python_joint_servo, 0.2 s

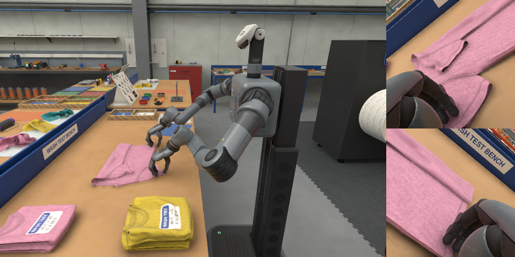R joints 31 67 -59 118 23 -59 73, 552 -214 17, 1 0 -100, 100 -3 1, 24, tips 17 27 124, 25 68 125, 6 68 124, -14 67 121. L joints 37 53 -72 126 12 -82 92, 479 95 17, 1 -1 -100, -99 -14 -1, 23, tips 17 -27 123, 25 -67 125, 6 -67 124, -14 -67 121. Torso joints 650. Base. Camera 329 1097 606, 0 -94 -35, -100 0 1
right.servo_j([0.547, 1.169, -1.038, 2.057, 0.410, -1.035, 1.280])
right.gripper.move(0.024)
right.move_thumb(0.017, 0.027, 0.124)
right.move_index(0.025, 0.068, 0.125)
right.move_middle(0.006, 0.068, 0.124)
right.move_ring(-0.014, 0.067, 0.121)
left.servo_j([0.639, 0.927, -1.257, 2.203, 0.206, -1.437, 1.613])
left.gripper.move(0.023)
left.move_thumb(0.017, -0.027, 0.123)
left.move_index(0.025, -0.067, 0.125)
left.move_middle(0.006, -0.067, 0.124)
left.move_ring(-0.014, -0.067, 0.121)
torso.move(0.650)
base.move(0.000, 0.000, 0.000)

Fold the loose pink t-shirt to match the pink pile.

right.servo_j([0.547, 1.167, -1.041, 2.050, 0.420, -1.031, 1.274])
right.gripper.move(0.020)
right.move_thumb(0.017, 0.031, 0.123)
right.move_index(0.025, 0.066, 0.125)
right.move_middle(0.006, 0.066, 0.125)
right.move_ring(-0.014, 0.062, 0.121)
left.servo_j([0.640, 0.924, -1.259, 2.195, 0.216, -1.433, 1.608])
left.gripper.move(0.000)
left.move_thumb(0.019, -0.046, 0.117)
left.move_index(0.024, -0.057, 0.122)
left.move_middle(0.006, -0.062, 0.122)
left.move_ring(-0.014, -0.062, 0.121)
